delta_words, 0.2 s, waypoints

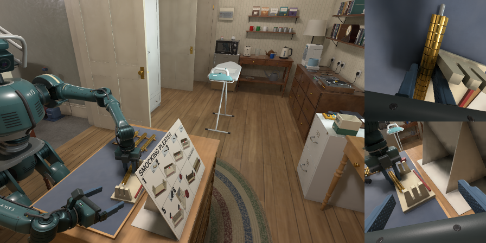R -246 575 533, 55 28 79, 82 0 -57, 110. L -238 666 786, 0 100 0, 99 0 -10, 27. Base. Camera 1534, 1 45 89, 100 -2 0

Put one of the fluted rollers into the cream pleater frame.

L right 0 tipaway 0 close 27 B500500500
